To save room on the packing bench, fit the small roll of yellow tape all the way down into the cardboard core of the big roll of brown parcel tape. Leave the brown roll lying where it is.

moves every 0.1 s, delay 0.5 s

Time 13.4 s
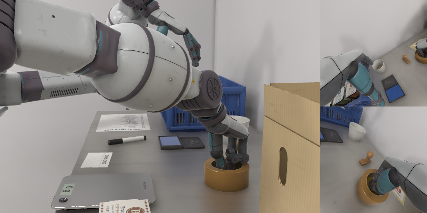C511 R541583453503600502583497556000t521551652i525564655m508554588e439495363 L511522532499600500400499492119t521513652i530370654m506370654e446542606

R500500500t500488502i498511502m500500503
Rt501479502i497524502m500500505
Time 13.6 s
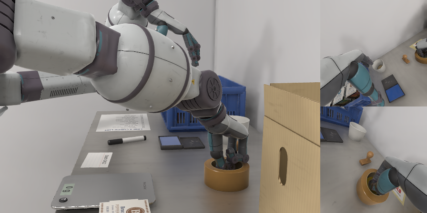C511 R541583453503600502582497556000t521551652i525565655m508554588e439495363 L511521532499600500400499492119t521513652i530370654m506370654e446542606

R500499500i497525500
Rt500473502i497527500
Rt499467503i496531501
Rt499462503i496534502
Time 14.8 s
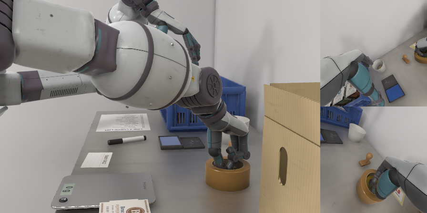C511 R541581453503600502582496557000t525550647i526568648m508554593e438495362 L511521532499600500400499492119t521513652i530370654m506370654e446542606

R500502499t498490504i499505505
Rt498492504i498508504
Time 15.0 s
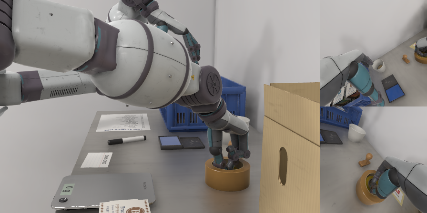C511 R541581453503600502582496556000t524549647i525568648m508554593e438494362 L511521532499600500400499492119t521513652i530370654m506370654e446542606

Rt498495503i498506503
Rt498497503i499504503
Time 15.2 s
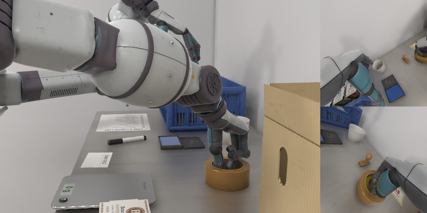C511 R541581453503600502583497556000t524549648i525568649m508554593e438494362 L511522532499600500400499492119t521513652i530370654m506370654e446542606

Rt498498502
R501499500t499500502i500501502
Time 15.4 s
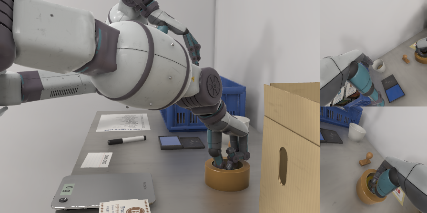C511 R541582452502600502583497556000t523549650i526566651m508554593e438495362 L511522532499600500400499492119t521513652i530370654m506370654e446542606

Rt499501501i500499501
Rt499503499i500496499
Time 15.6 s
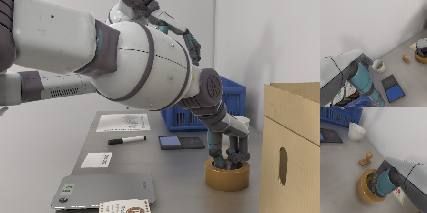C511 R541582452503600502583497556000t523549651i525565652m508554593e438495362 L511522532499600500400499492119t521513652i530370654m506370654e446542606

Rt501516494i503484494m500500497
R500499500t502527488i505473488m500499496
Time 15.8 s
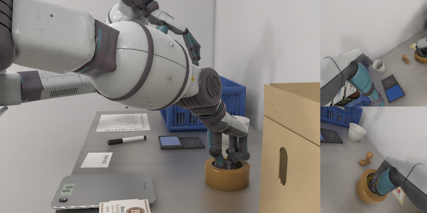C511 R541582452503600502582497556000t523550652i525566653m508554593e438495362 L511521532499600500400499492119t521513652i530370654m506370654e446542606

Rt503530487i505471486m500500496
Rt503527489i504474488m500500496
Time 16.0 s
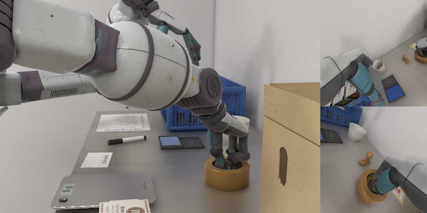C511 R541582452503600502582497556000t522550652i525565654m508554593e438495362 L511522532499600500400499492119t521513652i530370654m506370654e446542606

R499499500t504529487i505471486m500500496
R499498500m500500496
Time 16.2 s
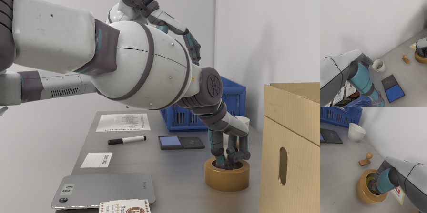C511 R541582452503600502583497556000t522550653i525565655m508554593e438495362 L511522532499600500400499492119t521513652i530370654m506370654e446542606

R500497500m500500496
R500495500m500500496
